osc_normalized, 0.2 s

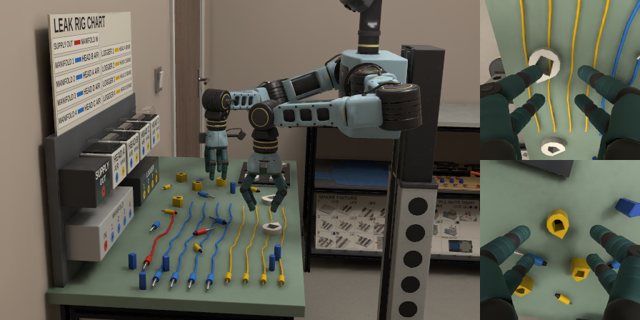R 495 53 47, 0 0 -100, -28 96 0, 62, tips 19 -39 131, 19 39 131, -19 39 131, -19 -39 131. L 338 412 73, 0 -1 -100, 100 -2 0, 36, tips 19 26 131, 19 -26 131, -19 -26 131, -19 26 131. Base. Camera 307 1785 542, 6 -97 -25, -100 -7 2

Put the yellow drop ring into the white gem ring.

[0.000, 0.000, 0.000, 0.000, 0.000, 0.000, -0.11, 0.000, 0.000, 0.000, 0.000, 0.000, 0.000, 0.000, 0.000, 0.000, 0.000, 0.000, 0.000, -0.045, 0.347, -0.008, -0.005, -0.002, 0.528, 0.37, 0.000, 0.000, 0.000, 0.000, 0.000, 0.000, 0.000, 0.000, 0.000, 0.000, 0.000, 0.000, 0.000, 0.000, 0.000]
